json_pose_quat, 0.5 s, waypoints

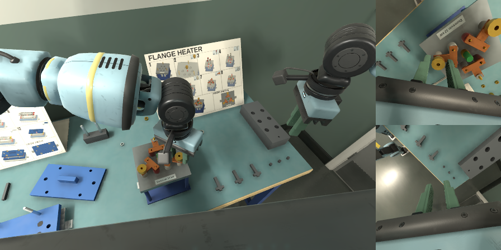R 379 -321 252, 0 -1 -100, 96 -29 0, 23. L 375 -15 171, 0 1 -100, 58 81 0, 32. Base. Head -7 50. Camera 122 -9 612, 63 -8 -77, -12 -99 0
{"right": {"position": [0.379, -0.321, 0.252], "rotation": [0.004, 0.802, 0.597, -0.002], "gripper": 0.023}, "left": {"position": [0.375, -0.015, 0.171], "rotation": [0.004, -0.306, -0.952, -0.004], "gripper": 0.032}, "base": [0.000, 0.000, 0.000], "head": [-0.121, 0.878]}

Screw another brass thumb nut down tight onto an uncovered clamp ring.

{"right": {"rotation": [-0.002, 0.802, 0.597, -0.002]}, "left": {"position": [0.375, -0.016, 0.172], "rotation": [0.004, 0.249, -0.968, -0.001]}}
